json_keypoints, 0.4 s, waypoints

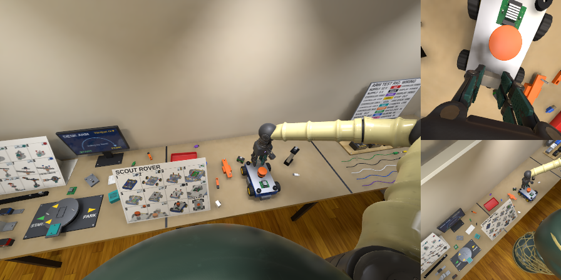R 626 -378 890, 0 0 -100, 0 100 0, 35. Base. Camera 128 -15 1670, 66 -12 -74, -18 -98 0
{"arm": {"points": [625.1, -378.0, 1009.5, 625.5, -405.7, 889.6, 625.5, -350.7, 889.5]}, "base": [0.0, 0.0, 0.000]}

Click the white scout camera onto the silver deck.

{"arm": {"points": [625.9, -377.5, 998.8, 625.6, -400.5, 878.9, 625.5, -355.3, 878.8]}}
